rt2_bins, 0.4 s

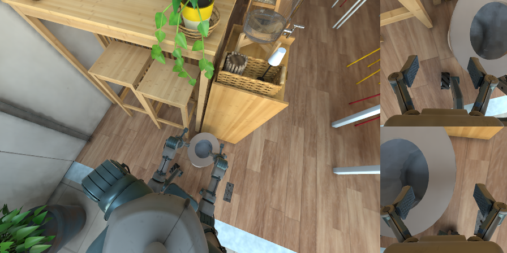R 516 -27 347, 41 20 -89, 43 -90 -1, 96. L 428 220 425, 38 0 -92, 0 -100 0, 82. Base. Head 37 69. Camera 259 35 1360, 29 22 -93, 60 -80 0

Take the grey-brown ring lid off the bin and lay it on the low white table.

0 128 131 127 128 128 127 0 129 128 128 127 130 129 29 128 128 128 128 128
